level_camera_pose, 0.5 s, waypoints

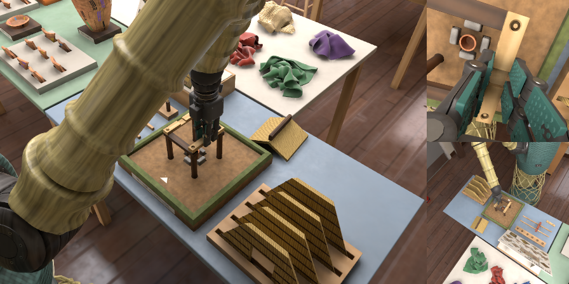R -17 740 742, 0 100 0, 72 0 -69, 20. Base. Camera 877, 0 72 70, 100 0 0
R496685436500600500572500431020 B500500500

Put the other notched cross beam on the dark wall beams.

R496687436500600500572500431011
